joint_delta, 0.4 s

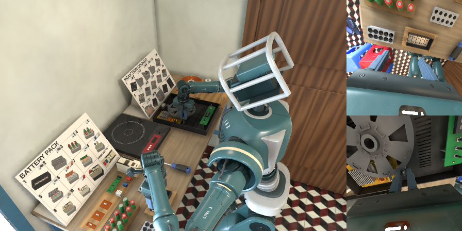R joints 47 51 -47 102 -113 101 129, 449 -291 859, -1 0 -100, -100 1 1, 15. L joints 63 81 -54 134 -87 99 52, 312 312 970, 0 -1 -100, 1 -100 1, 80. Torso joints 374. Base. Camera -23 805 1856, 34 -69 -64, -91 -41 -4

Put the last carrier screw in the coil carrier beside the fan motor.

R502576519534551499329505
